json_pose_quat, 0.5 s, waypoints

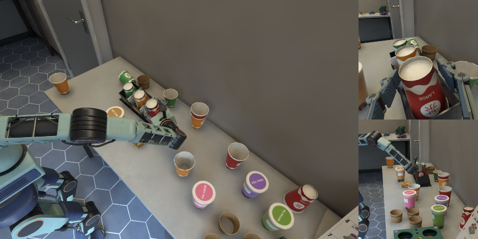R 624 -109 153, 34 91 -25, 93 -28 25, 76. Base. Camera 175 -659 915, 49 40 -78, 69 -72 6
{"arm": {"position": [0.624, -0.109, 0.153], "rotation": [0.279, -0.587, -0.531, -0.543], "gripper": 0.076}, "base": [0.000, 0.000, 0.000]}

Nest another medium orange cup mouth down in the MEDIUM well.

{"arm": {"position": [0.609, -0.122, 0.192], "rotation": [0.280, -0.587, -0.533, -0.541]}}
